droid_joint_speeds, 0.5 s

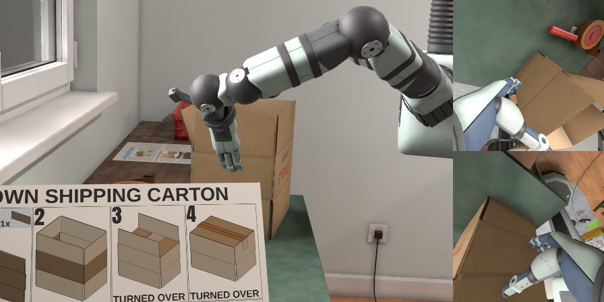R joints 113 26 26 83 -34 -63 129, 486 -45 928, -5 100 -3, -57 -6 -82, 81, tips 13 -11 103, 17 89 104, 4 89 105, -11 90 102. L joints 141 50 2 82 -20 -78 88, 481 301 1006, -1 -100 -4, 13 -4 99, 81, tips 12 31 89, 18 -110 90, 3 -111 91, -10 -111 87. Torso joints 672. Base. Camera 172 1653 1274, 22 -95 -22, -97 -23 4

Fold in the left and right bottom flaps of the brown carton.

[0.21, 0.00, -0.15, 0.18, 0.00, 0.17, -0.16, 0.00, 0.000, 0.000, 0.000, 0.000, 0.000, 0.000, 0.000, 0.000, 0.000, 0.000, 0.000, 0.000, 0.18, -0.04, -0.15, -0.03, -0.49, 0.13, -0.31, 0.00, 0.000, 0.000, 0.000, 0.000, 0.000, 0.000, 0.000, 0.000, 0.000, 0.000, 0.000, 0.000, 0.000, 0.000, 0.000, 0.000]
